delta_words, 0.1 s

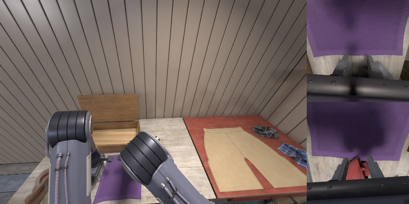R -100 727 311, 0 100 0, -21 0 98, 43. L -328 730 289, 0 100 0, -4 0 -100, 42. Base. Camera 796, 0 56 83, 100 0 0

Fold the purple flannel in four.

R left 3 down 16 near 4 cw 7 L right 1 down 16 away 1 ccw 5 B500500500
